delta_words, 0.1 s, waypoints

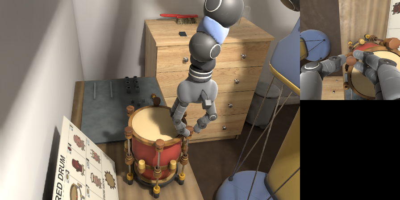R 139 505 567, -1 100 0, -99 -1 -10, 16, tips 0 -20 176, 15 16 177, -15 21 178. Base. Camera 782, 2 58 81, 100 -3 0

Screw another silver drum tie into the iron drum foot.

R left 1 near 2 cw 37 close 14t500510496i500496499m500492498 B500500500
